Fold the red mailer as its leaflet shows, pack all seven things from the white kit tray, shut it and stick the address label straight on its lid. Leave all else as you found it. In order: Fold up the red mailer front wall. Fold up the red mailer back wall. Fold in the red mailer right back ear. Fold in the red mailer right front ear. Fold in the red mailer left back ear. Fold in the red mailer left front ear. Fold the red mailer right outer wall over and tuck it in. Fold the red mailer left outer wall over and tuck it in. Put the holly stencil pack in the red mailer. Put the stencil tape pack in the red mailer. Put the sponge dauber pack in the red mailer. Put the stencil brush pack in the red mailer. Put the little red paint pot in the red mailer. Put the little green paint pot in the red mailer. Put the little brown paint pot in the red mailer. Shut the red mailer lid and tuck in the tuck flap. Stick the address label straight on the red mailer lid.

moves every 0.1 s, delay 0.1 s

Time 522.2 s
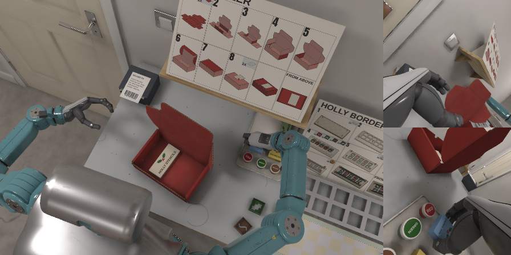C567 R559840377507598520407499538044t515516624i521575625m504575625e564783294 L425807390587501451451500413059t515490624i521416625m504416625e338801329

R480483462
R478486460
R478490460500501501500
R478492461500502501500e510488461
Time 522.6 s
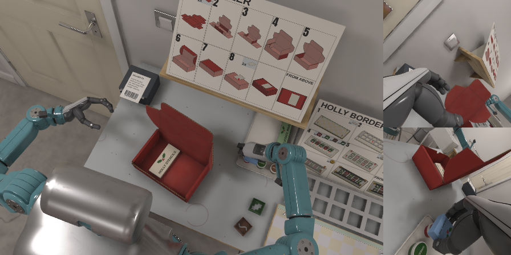C567 R551833363508598520407500538044t515516624i521575625m504575625e571782277 L425807390587501451451500413059t515490624i521416625m504416625e338801329

R476493463500502501500
R474493464500502501500
R472495465499502501500
R470496468499503501500
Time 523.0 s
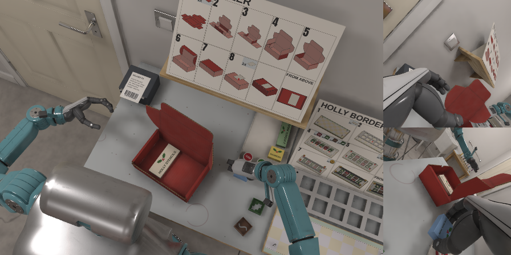C567 R541829347508598520409499541044t515516624i521575625m504575625e575777261 L425807390587501451451500413059t515490624i521416625m504416625e338801329

R465497471500503500500
R461498475500504500500
R461499487500504501500
R464500500500503501500
